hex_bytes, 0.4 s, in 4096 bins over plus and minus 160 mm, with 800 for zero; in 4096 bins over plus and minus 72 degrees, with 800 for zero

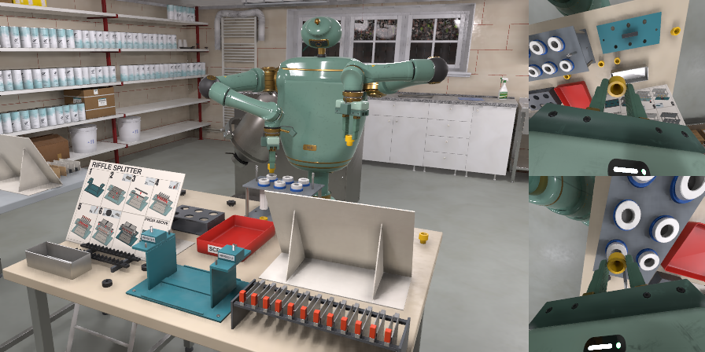R 34 454 1781, 0 100 0, 7 0 -100, 31. L 303 289 1557, 0 100 0, 66 0 -75, 30. Base. Camera 663, 0 27 96, 100 -1 0

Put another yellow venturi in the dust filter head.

807801849800800800C1D800800800800800800C29800800800
